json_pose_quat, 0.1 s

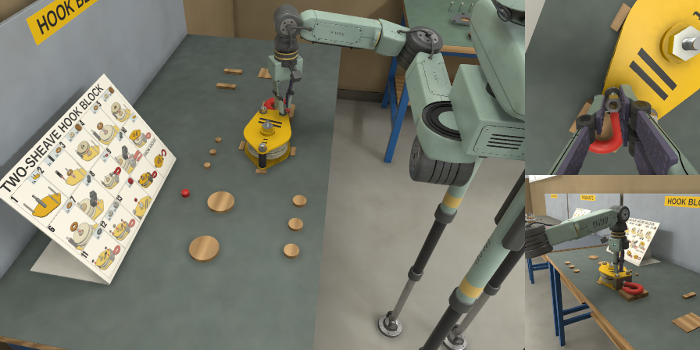R 611 -298 944, 0 0 -100, 85 53 0, 16. Base. Camera 483 713 1603, 14 -72 -68, -98 -18 0
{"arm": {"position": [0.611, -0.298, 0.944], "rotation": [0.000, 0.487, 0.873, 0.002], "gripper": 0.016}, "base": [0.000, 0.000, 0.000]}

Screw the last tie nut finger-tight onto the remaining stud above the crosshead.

{"arm": {"position": [0.610, -0.298, 0.938], "gripper": 0.000}}
